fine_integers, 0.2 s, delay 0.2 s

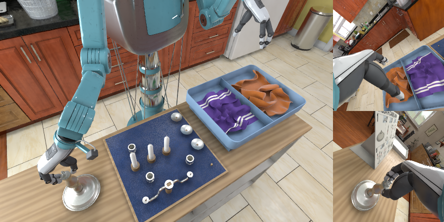R 337 -619 161, 0 0 -100, -26 -97 0, 26, tips 14 26 124, 24 68 125, 7 68 125. L 447 127 372, 0 0 -100, -100 0 0, 96, tips 15 12 123, 21 -106 124, 4 -106 125. Base. Camera 702 -559 713, -46 46 -75, 69 72 2
33669,-61914,16074,-31115,4083,-24,2644,1373,2629,12362,2432,6762,12496,714,6784,12460,44744,12679,37201,22212,-22213,8,9600,1515,1197,12310,2122,-10566,12424,410,-10619,12530,0,0,0

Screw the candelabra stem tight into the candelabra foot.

33633,-61968,16062,-29624,-10288,-21,3628,1476,2127,12465,2451,7279,12489,652,7180,12557,44802,12648,37182,22215,-22214,0,9600,1515,1197,12310,2122,-10566,12424,410,-10619,12530,5,3,0
